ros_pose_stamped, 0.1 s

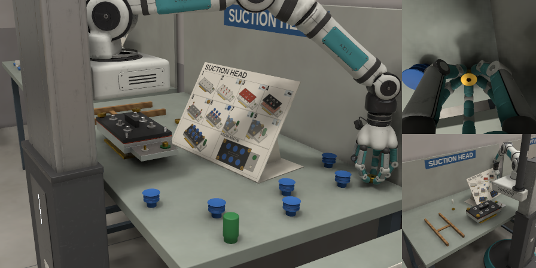R 628 -389 26, 0 -1 -100, 24 -97 1, 24, tips 0 -20 146, 18 -6 146, 12 16 146, -12 16 146, -19 -6 146. Base. Camera -387 -1109 526, 51 80 -31, 84 -54 0
pose: {position: {x: 0.6284, y: -0.3888, z: 0.0256}, orientation: {x: 0.993, y: 0.121, z: 0.000, w: 0.003}}
gripper: {position: 0.0241}
thumb: {thumb_x: 0.0000, thumb_y: -0.0201, thumb_z: 0.1459}
index: {index_x: 0.0185, index_y: -0.0059, index_z: 0.1459}
middle: {middle_x: 0.0119, middle_y: 0.0159, middle_z: 0.1463}
ring: {ring_x: -0.0122, ring_y: 0.0162, ring_z: 0.1461}
little: {little_x: -0.0191, little_y: -0.0060, little_z: 0.1456}
base: {forward: 0.0000, left: 0.0000, turn_left: 0.000}

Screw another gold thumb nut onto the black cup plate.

pose: {position: {x: 0.6057, y: -0.3896, z: 0.0571}, orientation: {x: 0.993, y: 0.121, z: 0.000, w: 0.003}}
gripper: {position: 0.0092}
thumb: {thumb_x: 0.0000, thumb_y: -0.0084, thumb_z: 0.1394}
index: {index_x: 0.0016, index_y: -0.0003, index_z: 0.1357}
middle: {middle_x: 0.0003, middle_y: 0.0009, middle_z: 0.1357}
ring: {ring_x: -0.0006, ring_y: 0.0010, ring_z: 0.1356}
little: {little_x: -0.0031, little_y: -0.0007, little_z: 0.1355}
base: {forward: 0.0001, left: -0.0001, turn_left: 0.000}
